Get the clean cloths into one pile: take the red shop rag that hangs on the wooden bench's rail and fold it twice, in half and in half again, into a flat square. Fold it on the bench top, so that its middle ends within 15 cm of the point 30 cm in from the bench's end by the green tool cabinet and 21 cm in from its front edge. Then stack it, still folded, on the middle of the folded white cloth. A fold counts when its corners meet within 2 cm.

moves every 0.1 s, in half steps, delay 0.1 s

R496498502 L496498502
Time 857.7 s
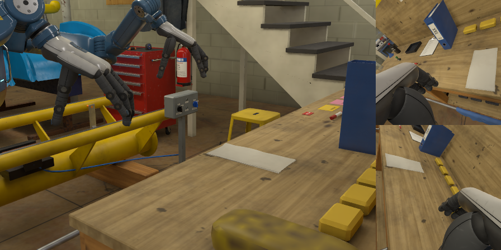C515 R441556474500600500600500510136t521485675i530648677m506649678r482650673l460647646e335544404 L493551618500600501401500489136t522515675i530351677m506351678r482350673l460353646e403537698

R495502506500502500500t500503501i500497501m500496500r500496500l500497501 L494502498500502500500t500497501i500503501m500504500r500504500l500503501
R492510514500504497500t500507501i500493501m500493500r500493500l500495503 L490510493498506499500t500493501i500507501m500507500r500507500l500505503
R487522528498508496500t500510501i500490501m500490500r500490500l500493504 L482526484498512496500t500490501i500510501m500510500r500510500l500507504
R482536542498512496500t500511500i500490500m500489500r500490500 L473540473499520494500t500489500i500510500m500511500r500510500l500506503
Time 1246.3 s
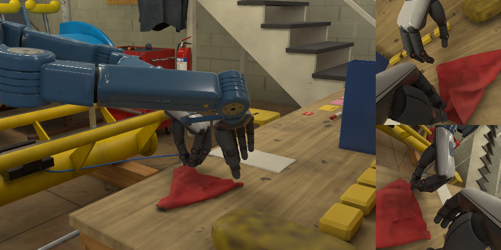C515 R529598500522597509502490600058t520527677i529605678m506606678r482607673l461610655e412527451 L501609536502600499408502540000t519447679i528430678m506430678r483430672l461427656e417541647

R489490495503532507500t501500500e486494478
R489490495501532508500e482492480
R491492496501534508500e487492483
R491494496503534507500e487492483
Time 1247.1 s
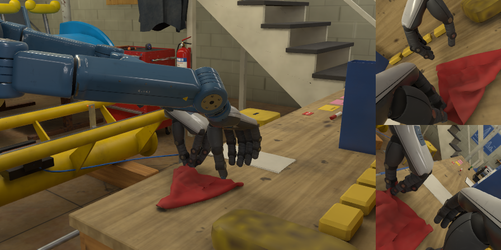C515 R526597498511599503551492585058t521527677i529606678m506606678r482607673l461610655e403520438 L500609536502600499408502540000t519447679i528430678m506430678r483430672l461427656e417541647

R496508512500532507500
R496506512500532507500
R496506512500530507500
R496506512501526506500e512482511
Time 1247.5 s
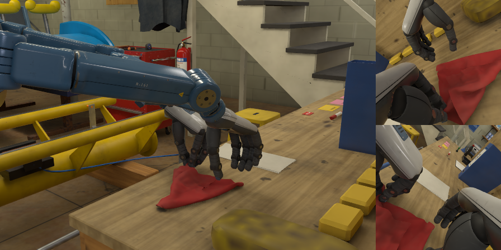C515 R526600500505600501571496570058t521527677i529606678m506606678r482607673l461610655e403516438 L500609536502600499408502540000t519447679i528430678m506430678r483430672l461427656e417541647

R496504509500520503500
R496500505500514503500
hold
hold
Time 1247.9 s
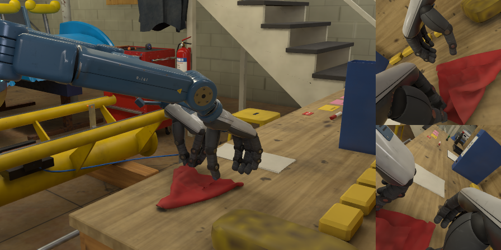C515 R525601501502600502580498559058t521527677i529606678m506606678r482607673l461610655e404512438 L500609536502600499408502540000t519447679i528430678m506430678r483430672l461427656e417541647

hold
hold
hold
R499498502
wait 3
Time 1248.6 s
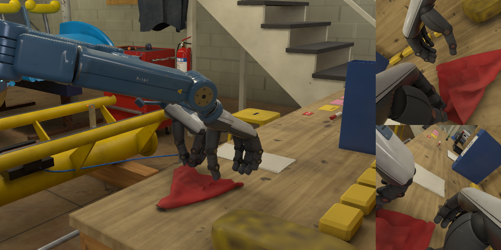C515 R525601501502600502580498560058t521527677i529606678m506606678r482607673l461610655e404512439 L500609536502600499408502540000t519447679i528430678m506430678r483430672l461427656e417541647

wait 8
R498498503
R495504506
R493512510
R492522514
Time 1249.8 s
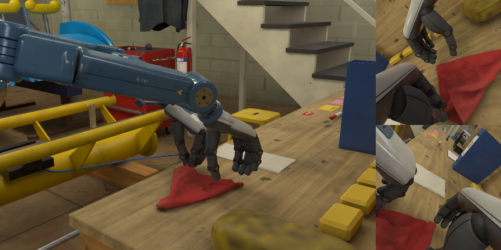C515 R525602501502600501580498560058t521527677i529606678m506606678r482607673l461610655e404512439 L500609536502600499408502540000t519447679i528430678m506430678r483430672l461427656e417541647

R494528515
R493528513
R495524506
R495520504
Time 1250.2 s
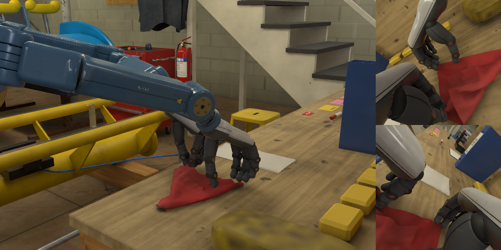C515 R524609504502600501580498560058t521527677i529606678m506606678r482607673l461610655e405515440 L501609536502600499408502540000t519447679i528430678m506430678r483430672l461427656e417541647

R496518502
R496514502e512512514
R498508503
hold
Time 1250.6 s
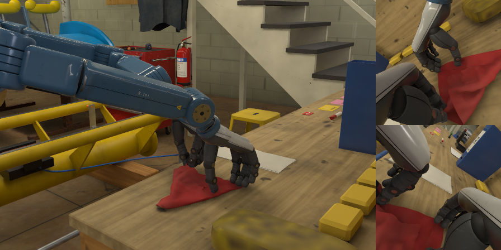C515 R524612504502600501580498560058t521526677i529606678m506606678r482607673l461610655e405516440 L500608536502600499408502540000t519447679i528430678m506430678r483430672l461427656e417541647

hold
Rt501501500
R496506499
Rt501502500m500501500
hold
Ri500499500m500499500r500499500l500499500
Rt500504500i500496500m500495500r500495500l500496500
R496508502t500505500i500495500l500495500
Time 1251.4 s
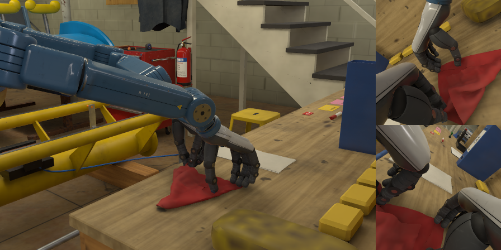C515 R524612504501600501580498560058t521526676i529605678m506606678r482607673l461610655e406516441 L500609536502600499408502540000t519447679i528430678m506430678r483430672l461427656e417541647

Ri500495500m500495500r500495500l500495500
Rt501500500i500495500m500495500r500495500l500495500
Ri500495500m500495500r500495500l500495500
Ri500495500m500495500r500495500l501495500
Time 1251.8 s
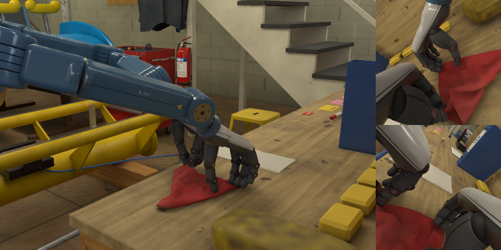C515 R524612504501600501580498560051t521527677i529600678m506600678r483600673l460603655e406516441 L500608536502600499408502540000t519447679i528430678m506430678r483430672l461427656e417541647

R496508499i500495500m500495500r500495500l501495500
Ri500495500m500495500r500495500l500495500
Ri500495500m500495500r500495500l500495500
Ri500495500m500495500r500495500l500495500
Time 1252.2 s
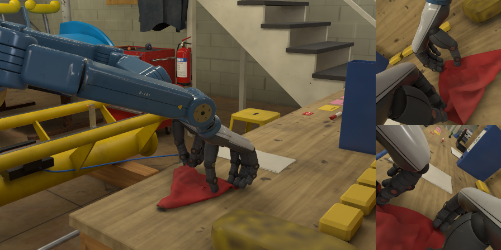C515 R525612504502600501580498560046t521526676i529593678m506593678r483594673l461597655e406516441 L500609536502600499408502540000t519447679i528430678m506430678r483430672l461427656e417541647

Ri500495500m500495500r500495500l500495500
Ri500495500m500495500r500495500l500495500
Ri500494500m500495500r500495500l500495500
Ri500494500m500495500r500495500l500494500
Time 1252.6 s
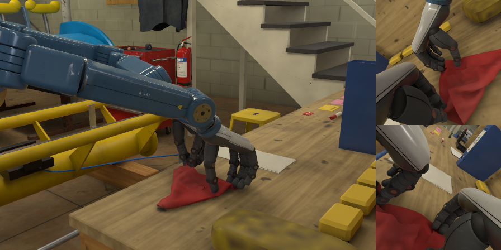C515 R525612504502600501580498560040t521526676i529588678m506587678r483587673l461591655e406516441 L500609536502600499408502540000t519447679i528430678m506430678r483430672l461427656e417541647

Ri500494500m500495500r500495500l500494500
Ri500494500m500495500r500495500l500494500
Ri500494500m500495500r500495500l500494500
Ri500494500m500495500r500495500l500494500
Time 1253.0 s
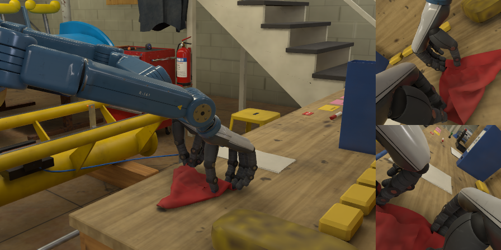C515 R525612504502600501580498560033t521526676i529580678m506581678r483581673l461583655e406516441 L500609536502600499408502540000t519447679i528430678m506430678r483430672l461427656e417541647

Ri500493499m500495500r500495500l500494500
Ri500493499m500495500r500495500l501494500
Ri500494499m500495500r500495500l501495500
Rm500495500r500495500
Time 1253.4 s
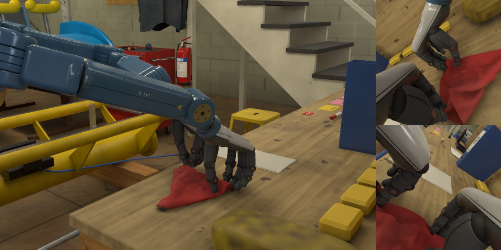C515 R525612504502600501580498560026t521527676i529572678m506574678r483575673l460576655e406516441 L500609536502600499408502540000t519447679i528430678m506430678r483430672l461427656e417541647

Rt501515499i500497499m500499499
Rt501525496i500493497m500497498
Rt502534493i499488495m500495497
Rt502525494i499489496m500494498
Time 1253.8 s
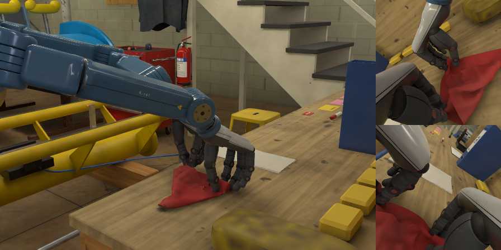C515 R524613504501600501580498560010t521537676i529567677m506570677r482570673l461573655e406516441 L500608536502600499408502540000t519447679i528430678m506430678r483430672l461427656e417541647

Rt502519496m500495499
Rt502520495
Rt502521494
hold
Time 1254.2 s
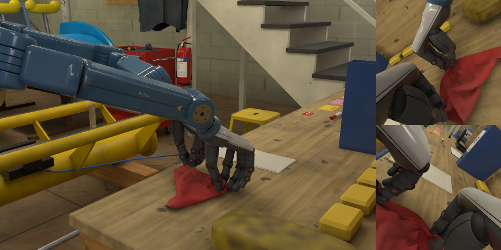C515 R524613504502600501580498560000t522547675i530566677m505566676r483570673l461573655e406516441 L500609536502600499408502540000t519447679i528430678m506430678r483430672l461427656e417541647

hold
Rt502521494
hold
hold
hold
hold
Rt502521493
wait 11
R496500502
R496492502
R497482500
R496470499 L496496502
R494464501
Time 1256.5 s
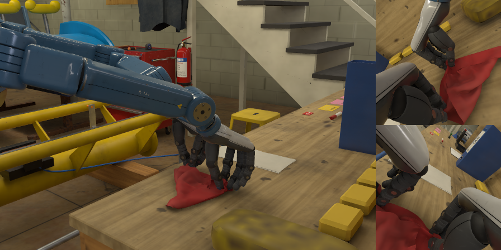C515 R525611504502600501580498560000t522547675i530567677m505566676r483570673l461573655e405516440 L501609536502600499408502540000t519447679i528430678m506430678r483430672l461427656e417541647

R495464504
R498476503
R499490502
hold
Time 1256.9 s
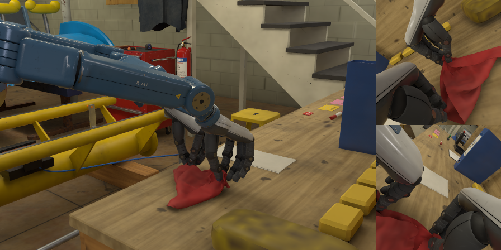C515 R524605504502600501580497560000t522547675i530567677m505566676r483570673l461572655e404513439 L500608536502600499408502540000t519447679i528430678m506430678r483430672l461427656e417541647

hold
hold
hold
hold
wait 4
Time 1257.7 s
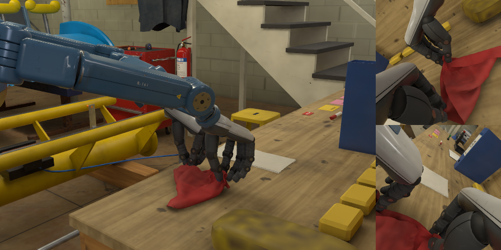C515 R524605504502600501580498560000t522547675i530567677m505566676r483570673l461572655e404513439 L500609536502600499408502540000t519447679i528430678m506430678r483430672l461427656e417541647

hold
hold
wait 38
R496492502 L496492502
R494486501 L493488500
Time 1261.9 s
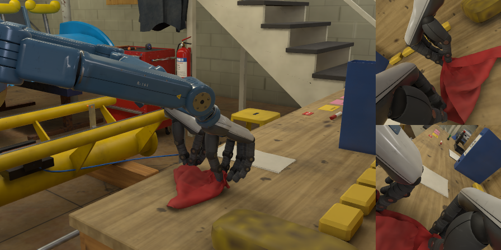C515 R524605504502600501580498560000t522547675i530567677m505566676r483570673l461572655e404513439 L500609536502600499408502540000t519447679i528430678m506430678r483430672l461427656e417541647

R494478498498498499500 L490478497
R494472498e505494506 L486470495500498500500
R492466497500496500500e500490503 L485464494
R491462496 L483460493500498500500e504480491
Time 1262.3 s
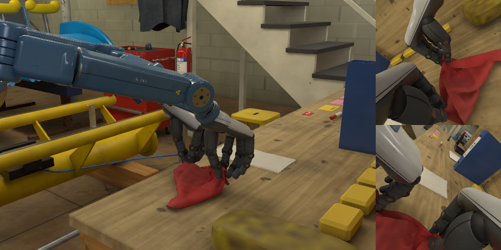C515 R524602503502600501580498560000t522547675i530567677m505566676r483570673l461572655e403511438 L499605535502600499408503539000t519447679i528430678m506430678r483430672l461427656e417539648

R491462496500496500500 L482458494
R491460496500494500500 L480456493500498500500
R487462493 L479458492
R487458491500496500500 L477458488500498500500
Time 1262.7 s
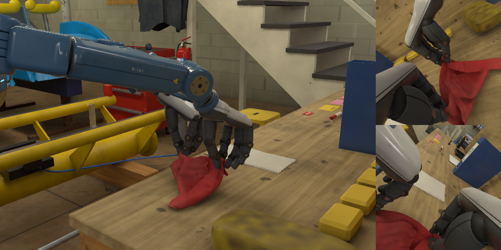C515 R522594502503600501577497563000t522547675i530567677m505566676r483570673l461572655e401508436 L495596533503600498407503538000t519447679i528430678m506430678r483430672l461427656e418535648

R482454487500494500500 L473456483
R478452482 L469452478500498500500
R473450476502496501500 L466448475e505472472
R470448473502494501500 L461448472501498498500e505470469
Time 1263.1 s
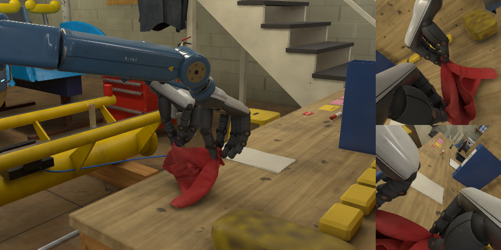C515 R519585498503600501575497566000t522547675i530567677m505566676r483570673l461572655e397506432 L490587529503600498407504536000t519447679i528430678m506430678r483430672l461427656e419531647

R468448472 L461448469e503472468
R469450471499496502500 L459448468500498500500e505456466
R469448471499494502500 L462450470e505438466
R468448472 L462448470502498501500
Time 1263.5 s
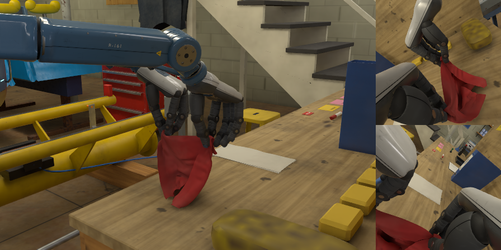C515 R513575492503600502573496568000t522547675i530567677m505566676r483570673l461572655e390504426 L482576522504600498406505534000t519447679i528430678m506430678r483430672l461427656e420523643

R467448471500496503500 L461448469500498500500
R468450469500494503500 L459450468500498500500
R467450467500494500500e478490486 L459452468500498500500e499462460
R466452465500494500500 L457452464500498500500e495438459
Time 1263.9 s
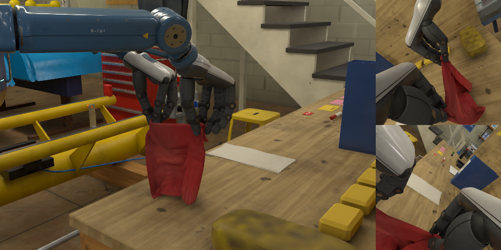C515 R506564485503600502571496571000t522547675i530567677m505566676r483570673l461572655e383502421 L475566515505600498406505533000t519447679i528430678m506430678r483430672l461427656e420514637

R464452464 L457452464500496500500e493444455
R462456463499496502500 L458454462e492468453
R464456462499494502500 L460456464500498500500e492480453
R465456463500494503500 L459458465e491478454
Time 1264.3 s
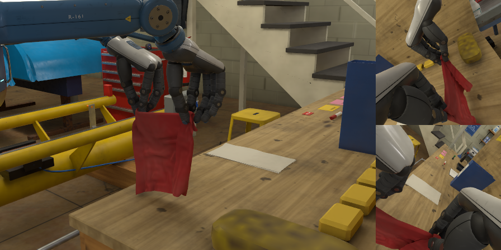C515 R499555477504600502568496573000t522547675i530567677m505566676r483570673l461572655e375500416 L466556506505600498405505530000t519447679i528430678m506430678r483430672l461427656e419503629

R469462468500496503500 L462464468e490478459
R473468473499496502500 L467468474500498500500e489468465
R480474480 L476476482e489464475
R487482488 L484484491e491472481
